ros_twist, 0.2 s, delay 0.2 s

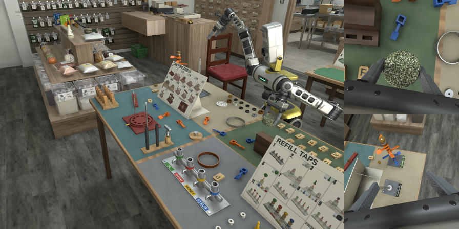R 367 -348 434, 37 -44 -82, -77 -64 -1, 110. L 318 397 106, 34 3 -94, 10 -99 0, 75. Base. Camera 1209 1438 817, -25 -84 -48, -96 28 0

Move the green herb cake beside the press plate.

right_twist: {linear: {x: 0.000, y: 0.000, z: 0.000}, angular: {x: 0.00, y: 0.00, z: 0.00}}
right_gripper: {position: 0.110}
left_twist: {linear: {x: 0.145, y: -0.114, z: 0.010}, angular: {x: 0.00, y: -0.01, z: -0.04}}
left_gripper: {position: 0.070}
cmd_vel: {linear: {x: 0.000, y: 0.000}, angular: {z: 0.00}}
